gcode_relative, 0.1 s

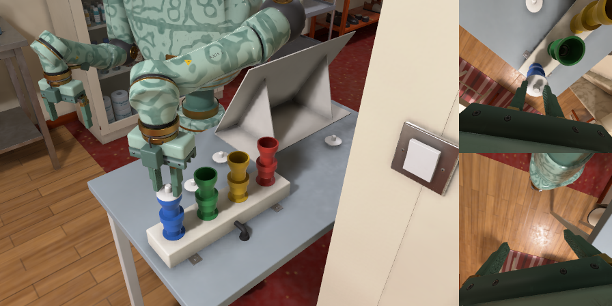R 332 -250 84, 0 0 -100, 0 100 0, 110. L 580 198 173, 1 0 -100, 3 100 0, 31. Base. Camera 1072 511 675, -75 -28 -60, -35 94 -1

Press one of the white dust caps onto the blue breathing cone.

T2 G91 G1 X-1.0 Y-0.2 Z8.0 A0.0 B0.0 C0.0 S31.7
